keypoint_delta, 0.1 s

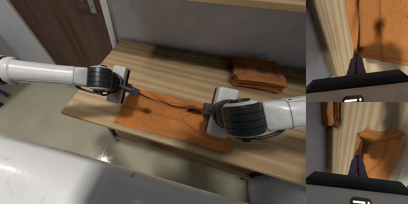R 209 418 269, 17 79 59, -22 61 -76, 3. L -101 464 405, 17 81 56, -23 59 -78, 2. Base. Head 14 54. Camera 1290, 0 81 58, 100 0 0

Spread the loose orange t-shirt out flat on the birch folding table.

R494518479500501498502496505 L497507491503494507501499500 E499500
